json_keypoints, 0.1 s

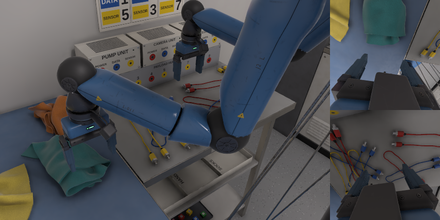R 532 5 132, 0 0 -100, 0 -100 0, 94. L 331 472 133, 0 0 -100, 0 -100 0, 94. Base. Camera -162 614 629, 65 -48 -59, -58 -82 2
{"right": {"points": [531.8, 4.5, 251.6, 531.8, 61.8, 131.8, 531.8, -52.2, 131.5]}, "left": {"points": [331.0, 471.4, 252.8, 331.0, 414.7, 132.7, 331.0, 528.7, 132.9]}, "base": [0.0, 0.0, 0.000]}

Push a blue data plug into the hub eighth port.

{"right": {"points": [529.4, 12.7, 245.2, 536.5, 49.3, 125.3, 531.4, -24.5, 125.3]}, "left": {"points": [331.2, 473.9, 251.3, 331.2, 416.9, 131.3, 331.2, 530.9, 131.3]}, "base": [0.1, 0.8, 0.001]}
